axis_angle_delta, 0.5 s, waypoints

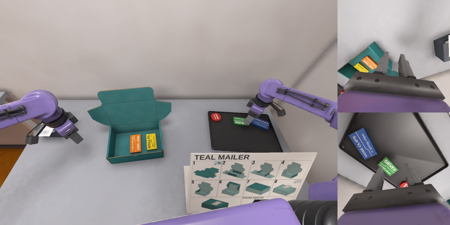R 495 -496 104, -1 1 -100, -67 74 1, 57. L 463 317 197, 0 0 -100, 73 69 0, 30. Base. Head -9 53. Camera 123 -12 740, 60 -9 -80, -16 -99 0

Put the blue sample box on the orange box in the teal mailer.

right position: 0.5 -11.4 -0.7; rotation: -0.03 -0.04 1.00 10.4
left position: 0.0 0.0 0.0
base: 0.0 0.0 0.0
